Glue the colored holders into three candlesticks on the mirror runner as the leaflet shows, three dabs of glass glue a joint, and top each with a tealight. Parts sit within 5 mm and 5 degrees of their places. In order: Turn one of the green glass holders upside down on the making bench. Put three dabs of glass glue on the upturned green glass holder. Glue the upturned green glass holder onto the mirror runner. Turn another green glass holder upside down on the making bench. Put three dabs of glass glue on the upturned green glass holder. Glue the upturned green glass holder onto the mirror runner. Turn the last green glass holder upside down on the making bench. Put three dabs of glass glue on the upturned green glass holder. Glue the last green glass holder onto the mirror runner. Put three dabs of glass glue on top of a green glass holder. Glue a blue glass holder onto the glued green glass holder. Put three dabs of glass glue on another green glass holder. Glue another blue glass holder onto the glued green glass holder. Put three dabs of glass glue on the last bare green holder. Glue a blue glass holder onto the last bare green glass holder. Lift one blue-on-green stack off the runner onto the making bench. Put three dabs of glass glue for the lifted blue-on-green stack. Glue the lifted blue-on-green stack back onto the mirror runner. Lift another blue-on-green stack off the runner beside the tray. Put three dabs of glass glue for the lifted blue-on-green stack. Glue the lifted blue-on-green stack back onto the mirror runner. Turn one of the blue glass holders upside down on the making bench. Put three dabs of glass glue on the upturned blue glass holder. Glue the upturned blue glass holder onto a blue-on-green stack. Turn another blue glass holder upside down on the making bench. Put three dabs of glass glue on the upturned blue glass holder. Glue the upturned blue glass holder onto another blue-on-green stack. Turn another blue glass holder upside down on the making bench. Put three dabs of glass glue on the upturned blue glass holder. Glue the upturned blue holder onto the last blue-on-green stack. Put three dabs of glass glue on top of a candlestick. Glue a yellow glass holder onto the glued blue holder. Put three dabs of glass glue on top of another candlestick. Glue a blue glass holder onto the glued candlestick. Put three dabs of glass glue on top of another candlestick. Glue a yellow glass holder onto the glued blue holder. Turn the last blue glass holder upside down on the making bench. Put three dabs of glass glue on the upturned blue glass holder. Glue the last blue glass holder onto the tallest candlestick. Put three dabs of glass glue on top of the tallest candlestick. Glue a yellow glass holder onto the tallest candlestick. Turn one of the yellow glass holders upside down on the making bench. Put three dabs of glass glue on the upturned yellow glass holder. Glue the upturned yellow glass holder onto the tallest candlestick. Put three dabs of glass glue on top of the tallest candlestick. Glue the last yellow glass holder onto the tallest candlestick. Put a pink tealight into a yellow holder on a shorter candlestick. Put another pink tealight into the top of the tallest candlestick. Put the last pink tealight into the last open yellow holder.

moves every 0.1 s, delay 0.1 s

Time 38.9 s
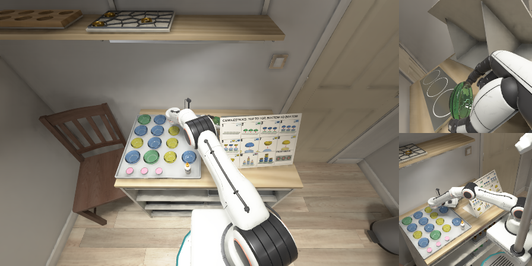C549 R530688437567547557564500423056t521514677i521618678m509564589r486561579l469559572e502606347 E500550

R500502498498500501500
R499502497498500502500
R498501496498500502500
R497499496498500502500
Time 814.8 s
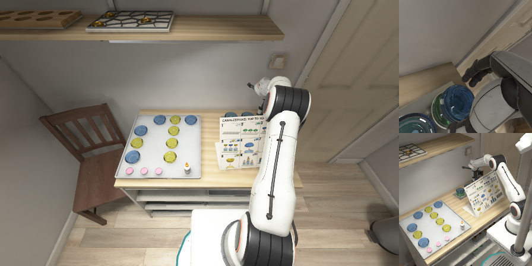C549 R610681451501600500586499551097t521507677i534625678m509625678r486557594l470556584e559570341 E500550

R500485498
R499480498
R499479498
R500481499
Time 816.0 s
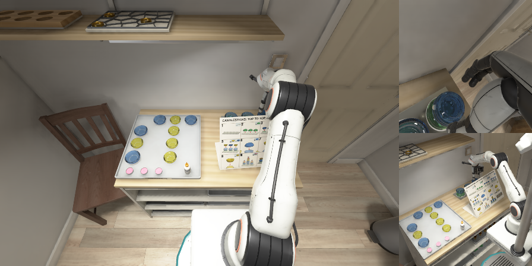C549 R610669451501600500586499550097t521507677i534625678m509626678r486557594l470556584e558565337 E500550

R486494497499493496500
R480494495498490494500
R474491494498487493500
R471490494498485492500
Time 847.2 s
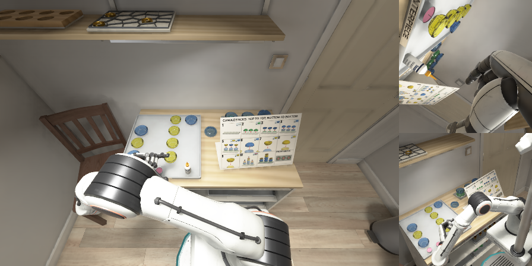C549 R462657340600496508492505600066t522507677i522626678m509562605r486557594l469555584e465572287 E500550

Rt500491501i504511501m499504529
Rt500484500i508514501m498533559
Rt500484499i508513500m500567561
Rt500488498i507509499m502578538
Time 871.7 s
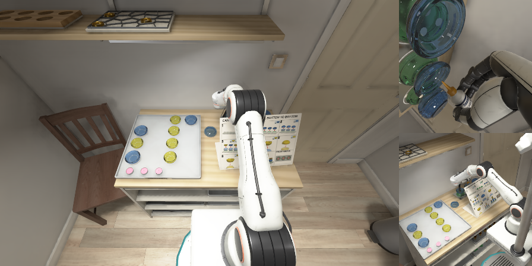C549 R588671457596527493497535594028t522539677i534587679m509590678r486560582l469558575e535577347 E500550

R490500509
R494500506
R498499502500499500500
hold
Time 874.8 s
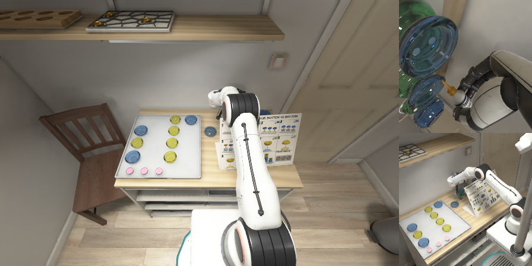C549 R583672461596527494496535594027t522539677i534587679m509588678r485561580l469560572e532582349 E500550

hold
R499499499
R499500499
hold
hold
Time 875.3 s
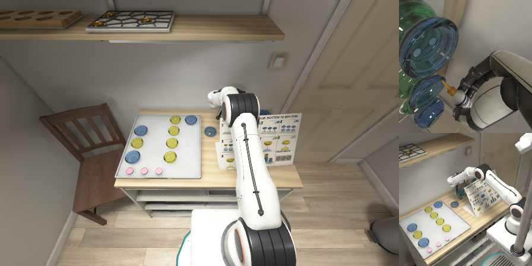C549 R583673461596527494496535594027t522539677i534587679m509588678r485561580l469560572e532582349 E500550

hold
hold
Rt500514497i499492498
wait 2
Rt500512497i499493498m500496498
Rt500510497i499494498m500497498
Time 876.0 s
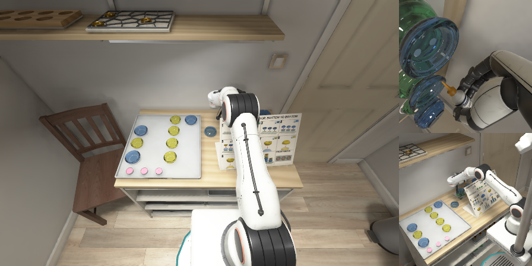C549 R583673461596527494496535594027t522540677i534587679m509589678r485561580l469560572e532582349 E500550

Rt500509498
Rt501508498i499495498m500497499
Rt501507499i499495499r500499501l501499501
Ri499496499m500498500r500499502
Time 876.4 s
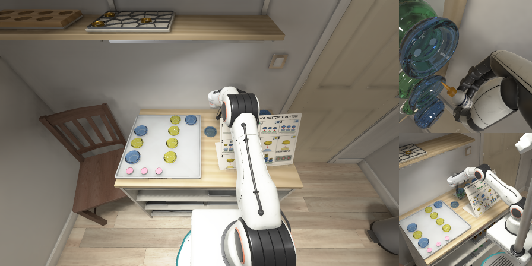C549 R583673461596527494496535594027t521539677i534587678m509589677r485561580l469560572e532582349 E500550

Rr500499502l501499502
Rt501507499r500499502l501499502
Rl501499502
Rt501506499r500500502
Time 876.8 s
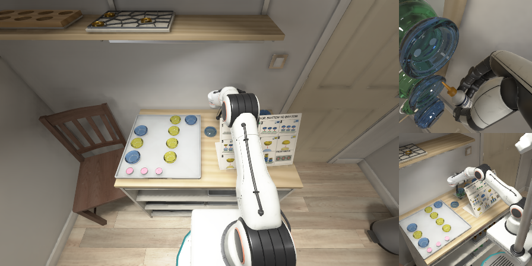C549 R583673461596527494496535594028t522539677i534587679m509590678r486559582l469558575e532582349 E500550

Rt501508499i499495499m500497499r500500502l501500502
Rt501512497i499493498m500495498r500500501l501500500
Rt502515496i499492497m500494497r500501498l500501498
Rr500501496
Rl500501498
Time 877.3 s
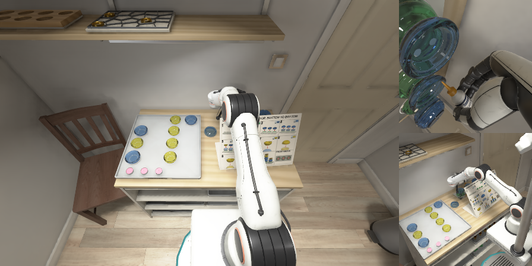C549 R583673461596527494496535594027t522540677i534587678m509589677r486560583l469558575e532582349 E500550

Rr500501498l500501498
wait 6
R500500499
R500501499
hold
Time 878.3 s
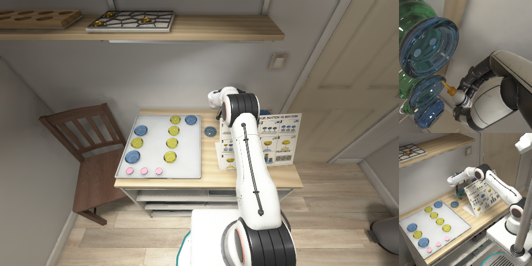C549 R583673461596527494496535594027t522540677i534587678m509589677r486561580l469559573e532582349 E500550

hold
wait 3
R502499498
hold
R502498498
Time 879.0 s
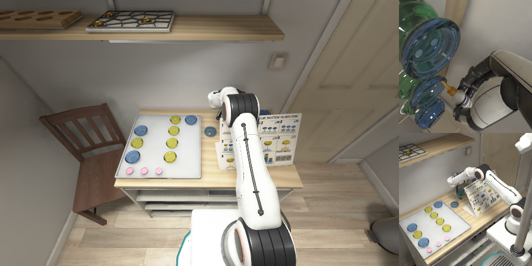C549 R583673461596527494496535594027t522540677i534587678m509589677r486561580l469559573e532582349 E500550

hold
hold
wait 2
R501497500t502512498i499493499m499496499r500500499
R502494500t501510498i499494499
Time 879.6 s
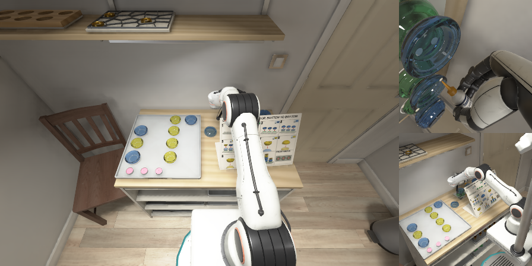C549 R583673460596527494496535594027t522540677i534587678m509589677r486561580l469559573e532582349 E500550

R505493501t501509498m500497499
R509494503t501508498
R513497506i499494498m500497499
R516500509t501508498r500500501l501500501
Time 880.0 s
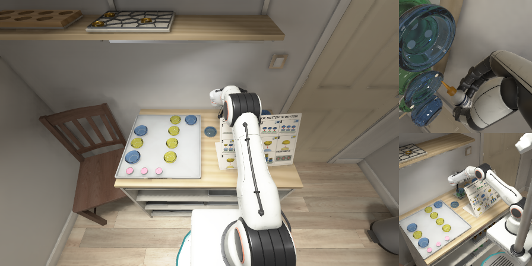C549 R586671462596527494496535594027t522539677i534587679m509589678r486561580l469559572e533581349 E500550

R517501509
R516501508501500501500t501508498i499495499m500498499r500499502l501499502
R513500506
R510500504t501507499
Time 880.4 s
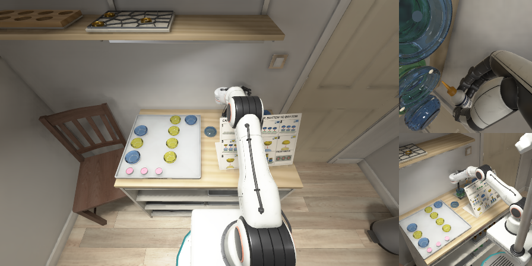C549 R593671466596528494496534594028t522539677i534587679m509589678r486560581l469559574e537586351 E500550

Rr499500501l501500501
R501499500
hold
hold
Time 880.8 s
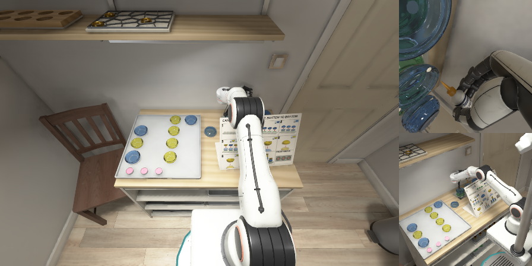C549 R595672467596528494496534594028t522539677i534587679m509589677r485560583l469558575e538587351 E500550

Rt501509498m499497499l500499501
Rt501513497i498493498m499495499l501500500
Rt502515496i498492497m500494498r500500498l500501499
Rr500501497l500501498
Rm500495498l500501498
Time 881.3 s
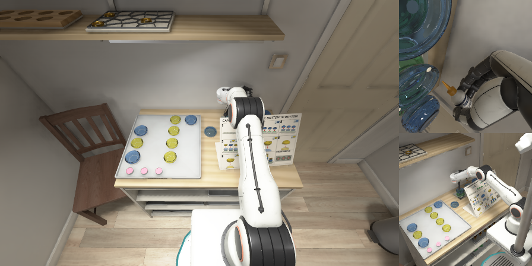C549 R595672467596528494496534594027t522540677i534587679m509589678r485560583l469558575e538587351 E500550

Rt501514497i499491498r500501498
hold
hold
R499500497
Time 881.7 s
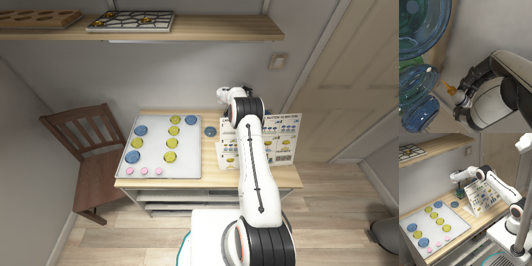C549 R595672467596528494496534594027t523540677i534587679m509589678r485561580l469559573e538587351 E500550

R498501495
R498501495
R498501495
hold
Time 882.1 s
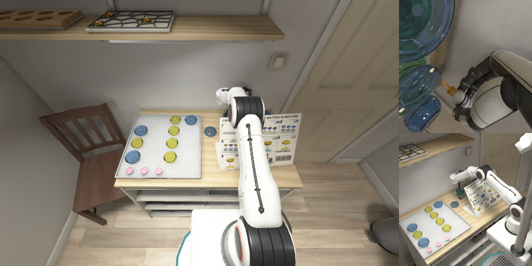C549 R594672466596528494496534594027t523540677i534587679m509589678r486561580l469559573e538586351 E500550

hold
hold
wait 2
R501500499
R501500500
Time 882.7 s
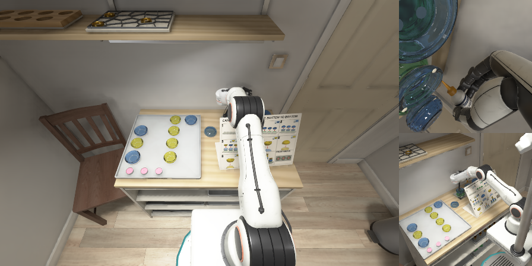C549 R594673465596528494496534594027t523540677i534587679m509589678r486561580l469559573e538586351 E500550

hold
hold
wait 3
R500496499t500512497i499493497m500496498l500500499
R500491499t500510498i499493498m500497499
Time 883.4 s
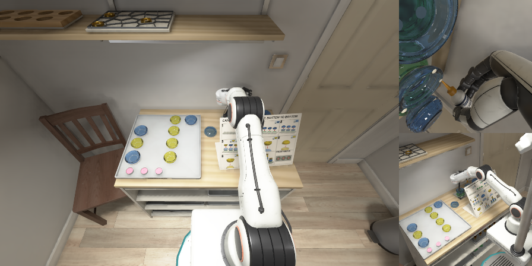C549 R594673466596528494496534594027t523540677i534587679m509589678r486561580l469559573e538586351 E500550

R500484500t500509498i499494498
R500480500499500500500l501500500
R497479498498499500500t501508498m500497499l501500501
R492482496495498501500i499495498r500500501
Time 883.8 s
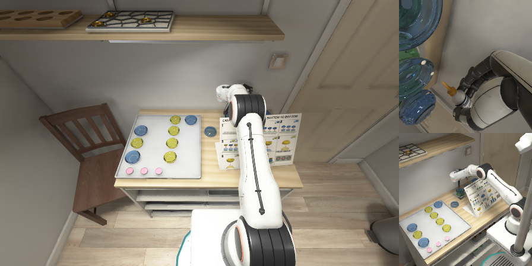C549 R594666466596528494495535594027t522539677i534587679m509589678r486561580l468559572e538583350 E500550

R486488494492496501500i499495499l501499502
R482494493489494501500t501508499m499498499r500499501
R478498492486492501500t501507499r500499501
R475500491485492502500r500499501l501500501
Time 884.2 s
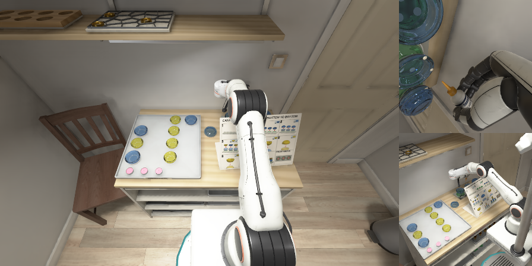C549 R587662464596528498488547587028t522539677i534587679m509589678r486560581l469558574e536577347 E500550

R473500492485491502500r500500501
R473501492485490502500
R473501492486490502500
R472501492487490502500
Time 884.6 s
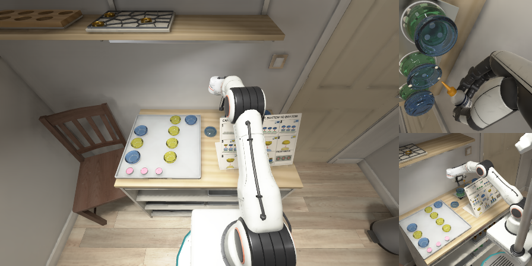C549 R575663461595530506475565571028t522539677i534587679m509589678r486560582l469558574e533573345 E500550

R471501491487489501500
R471500490487488501500
R470500489487488501500
R471500488487488500500r500499501l501499501
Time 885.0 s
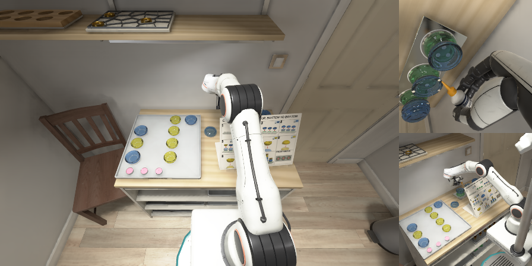C549 R562664458593533517463577552028t522539677i534587679m509589678r486560583l469558574e529570342 E500550

R471500488488488499500
R472501488488489498500
R471503486487489498500
R472503485488489497500
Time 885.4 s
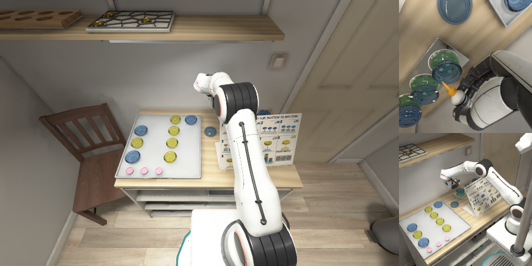C549 R549665454589535528458586528028t522539677i534587679m509589678r486559584l470557575e525567340 E500550

R474503483488488496500
R476502481488488496500
R477503480488489495500
R478504480488490494500
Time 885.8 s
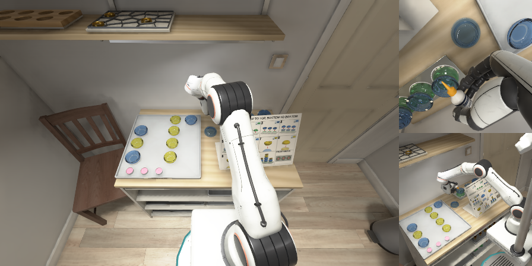C549 R537666448585535539460592504028t522539677i534587679m509589678r486559584l470557575e520565338 E500550

R479504480488490493500
R480503479488490493500
R480503477488491492500
R480503476488491492500
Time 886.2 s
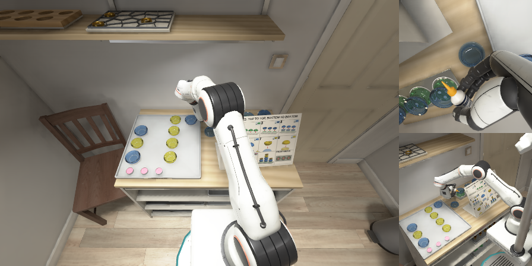C549 R527668439582534546471594482028t522539677i534587679m509589678r486559584l470557575e515565336 E500550

R481503476488491491500
R482501476489491490500
R483501475490491489500
R484501475490491489500
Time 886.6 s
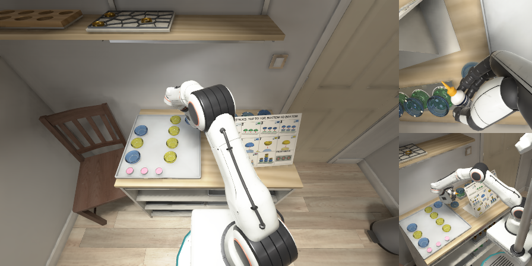C549 R518670430579532553488592462028t522539677i534587679m509589678r486559584l470557575e509565333 E500550

R485500475490492488500
R486500474490492488500
R486499473491492487500
R486498473492491487500
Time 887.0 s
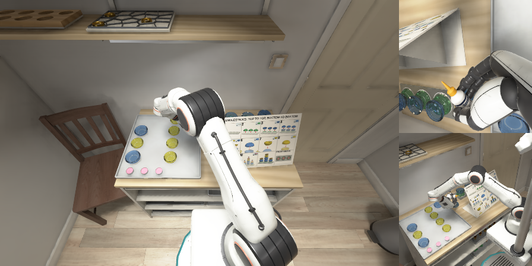C549 R511670419575527560510585449028t522539677i534587679m509590678r486559584l470557575e502566330 E500550

R485498474493491487500
R485497473493491487500
R485497473493491486500
R485497474494491486500
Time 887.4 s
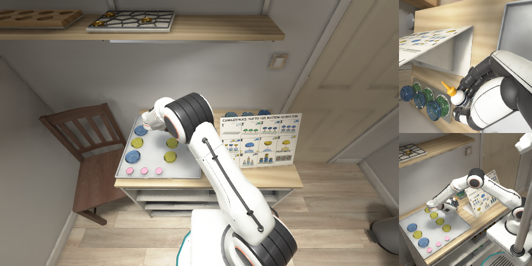C549 R504669408570520568534574443028t522539677i534587679m509589678r486559584l470557575e495566325 E500550

R484498473494491487500
R485498474495490488500
R486498474495490487500
R486499473494489487500
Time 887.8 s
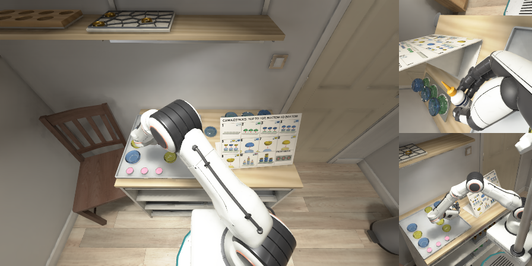C549 R496668398562514577557560444028t522539677i534587679m509589678r486559584l470557575e487567320 E500550

R486501471494489488500
R488501471494489489500
R489502471493488490500
R490503471492488490500
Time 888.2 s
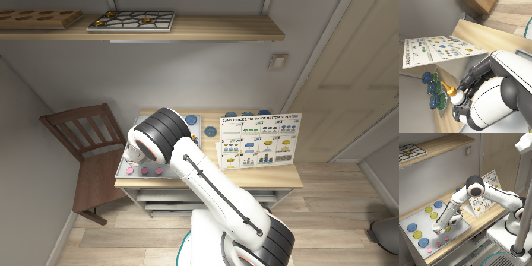C549 R489668386549512586576543451028t522539677i534587679m509589678r486559584l470557575e481567313 E500550

R491505471492488490500
R493507471491489491500
R496509470490489492500
R499510470490489492500
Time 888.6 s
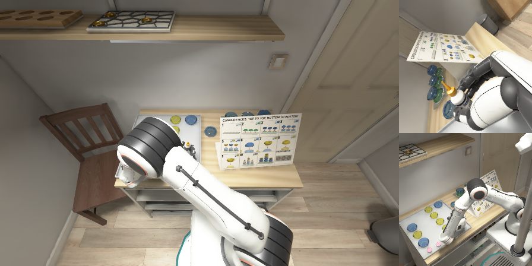C549 R484671374535519592589525462028t522539677i534587679m509589678r486559584l470557575e476566304 E500550

R502510471490490492500
R504510471489490492500
R505510473489491493500
R506512476490492493500
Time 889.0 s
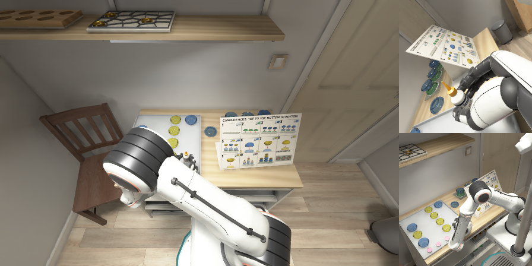C549 R484677361522530593596509474028t522539677i534587679m509589678r486559584l470557575e474564296 E500550

R505514482493494495500
R503515490495496497500
R502517496
R501517499
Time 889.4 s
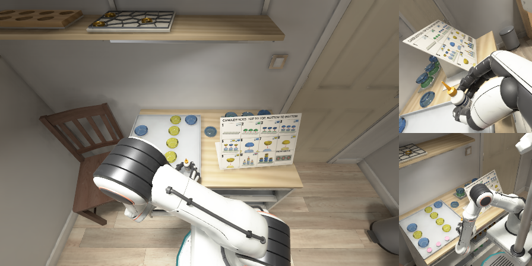C549 R485684354516537591598500483028t522539677i534587679m509589678r486559584l470557575e471565291 E500550

R501514501
R502511501
R501508500
R501505500
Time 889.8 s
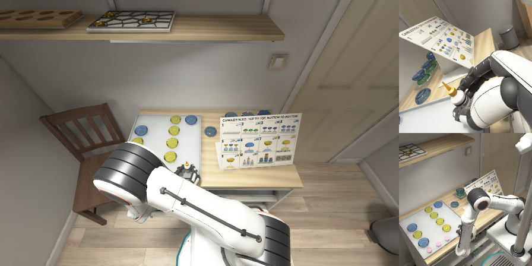C549 R486690355517537591598500482028t522539677i534587679m509589678r486559584l470557575e468570292 E500550

hold
hold
hold
hold
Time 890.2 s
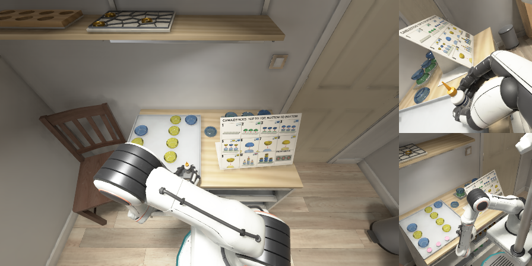C549 R486691355517537591598500482028t522539677i534587679m509589678r486559584l470557575e467572292 E500550

hold
R500500500
hold
hold
R501499500
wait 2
R501501500
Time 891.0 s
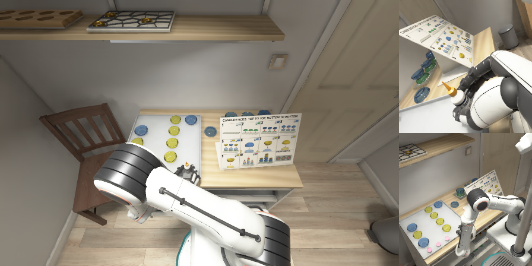C549 R485691355517537591598500482028t522539677i534587679m509589678r486559584l470557575e467572292 E500550

R502502500
R502502500
R501502500
R501503500
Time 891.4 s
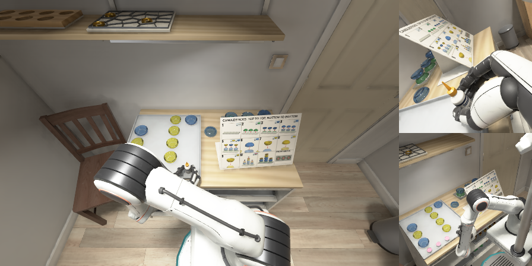C549 R486692355517537591598500482028t522539677i534587679m509589678r486559584l470557575e467572292 E500550

R501499500
Rm500499500
hold
hold
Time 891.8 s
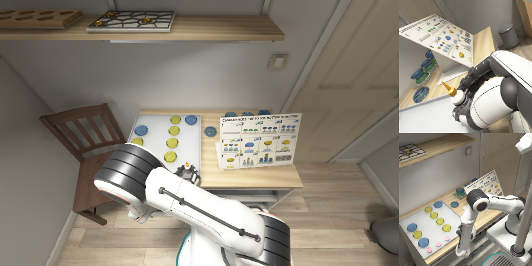C549 R486692355517538591598500482028t522539677i534587679m509590678r486559584l470557575e467572293 E500550

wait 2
Rt501506499
Rt500503500i499498500m500499500
Rt500499500i500501500m500501500
Rt500499500i500501500
R500500500t500498500i500502500m500502500
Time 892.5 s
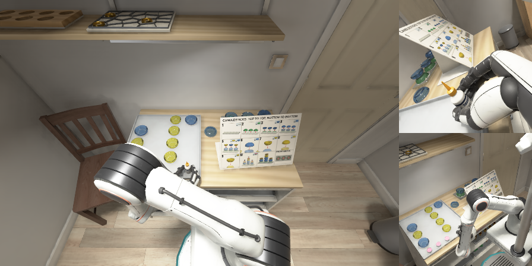C549 R486692355517537591598500482030t522538677i534588679m509590678r486559584l470557575e467572293 E500550

Rt500498500i500502500m500503500
Rt500496500i500505500m500505500
Rt500492499i500513499m500510500r500499503l500498503
Rt500488499i500516499m500514500l501497504
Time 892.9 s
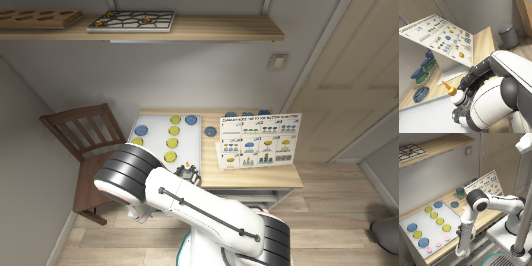C549 R486692355517537591598500482038t522535677i534592679m509595678r486559584l470557576e467572293 E500550

Rt499488500i500515499m500513500l501497504
Rt499494500r500500503l500500502
Rl500500503
Rr500500503
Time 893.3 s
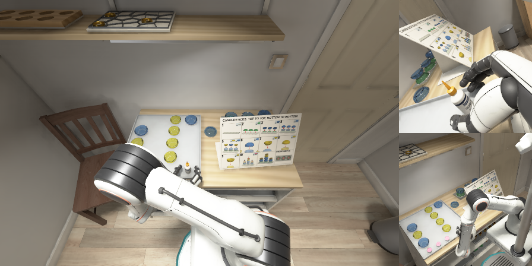C549 R486692355517537591598500482065t521523677i534609678m509609678r486558588l470554580e467572293 E500550

Rr500500503l501500503
Rr500500503
Rr500500503l500501502
Rr500499502
Rl500501501
Rr500499501
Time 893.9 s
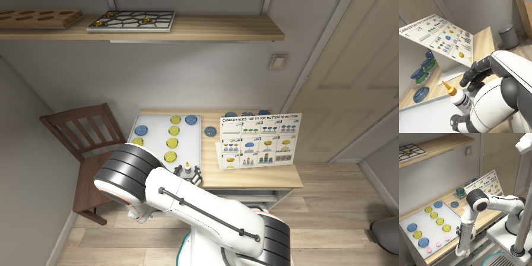C549 R486692355517537591598500482065t521523677i534610678m509610678r486557594l470555585e467572293 E500550

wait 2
R500497496t500496500i499504500m500504500
R500494492t500490500i499510500m500510500
R499490487t500485500i500515500m500515500
R498486482t500488500i500512500m500512500
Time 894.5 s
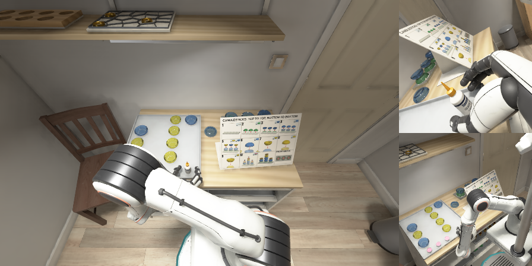C549 R485691353517537591598500482074t521519677i533614678m509614678r486557594l470555585e467571291 E500550

R498485479501500501500
R497484478502502502500
R497486481504505503500
R496489487507507505500
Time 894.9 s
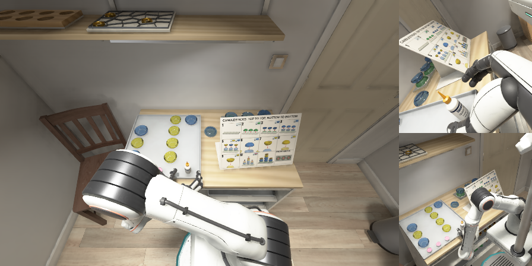C549 R484684345517537592598502481097t521507677i533626678m509626678r486557594l470555585e468566284 E500550

R496491492509509506500
R497493494511511507500
R497494495512511508500
R497494495511511508500
